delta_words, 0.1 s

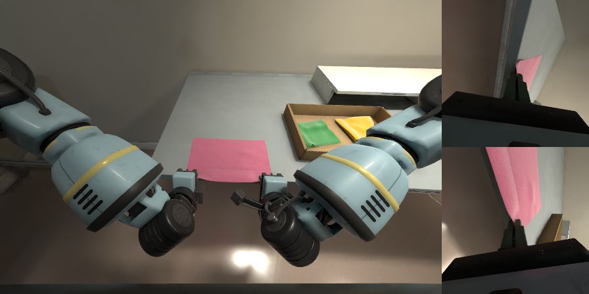R 126 418 233, 5 58 81, 4 -81 58, 3. L -81 417 244, 5 58 81, 4 -81 58, 3. Base. Head 0 49. Camera 430, 0 75 66, 100 0 0

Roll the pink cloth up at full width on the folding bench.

R right 1 up 1 near 4 tipnear 1 close 3 L left 1 near 4 tipnear 1 close 3 B500500500
